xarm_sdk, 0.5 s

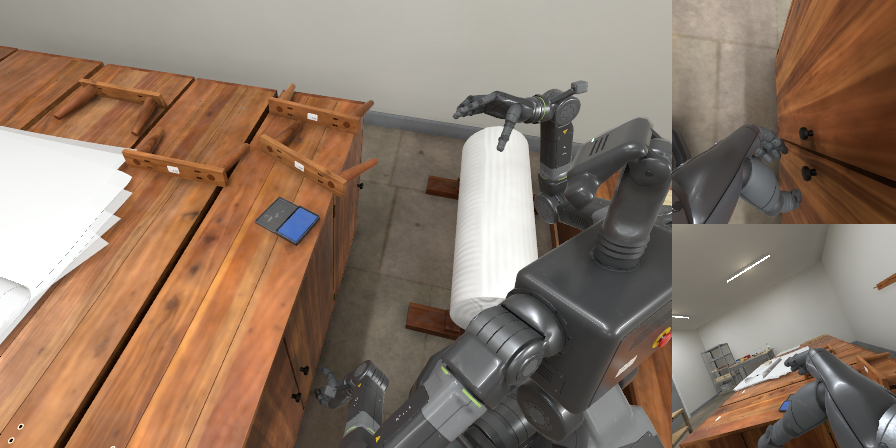R 466 -55 653, -26 93 -27, 83 36 42, 96, tips 15 -12 123, 21 106 124, 4 106 125, -13 107 122, -28 104 102. L 333 453 41, 82 16 -54, 55 -42 72, 53, tips 15 -13 124, 21 -81 126, 4 -80 125, -12 -81 122, -27 -84 109. Camera 41 576 1182, 53 -31 -79, -51 -86 0
right.set_servo_cartesian([466.4, -55.0, 652.6, 122.5, -59.8, 167.1])
right.set_gripper_position(850)
right.move_thumb(14.9, -11.9, 123.1)
right.move_index(21.1, 105.6, 124.2)
right.move_middle(3.9, 106.2, 125.3)
right.move_ring(-12.6, 106.7, 121.6)
right.move_little(-28.1, 104.3, 102.2)
left.set_servo_cartesian([333.2, 452.7, 40.6, 127.2, -26.0, 82.5])
left.set_gripper_position(468)
left.move_thumb(14.6, -12.7, 124.1)
left.move_index(21.0, -80.6, 125.6)
left.move_middle(4.1, -80.5, 125.3)
left.move_ring(-12.4, -81.5, 121.6)
left.move_little(-27.5, -83.8, 109.0)

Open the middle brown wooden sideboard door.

right.set_servo_cartesian([466.4, -55.0, 652.7, 122.3, -59.7, 167.2])
left.set_servo_cartesian([360.7, 462.7, 20.1, 127.2, -26.0, 82.5])
left.move_thumb(14.7, -12.5, 124.1)
left.move_index(21.0, -80.8, 125.6)
left.move_ring(-12.5, -81.1, 121.6)
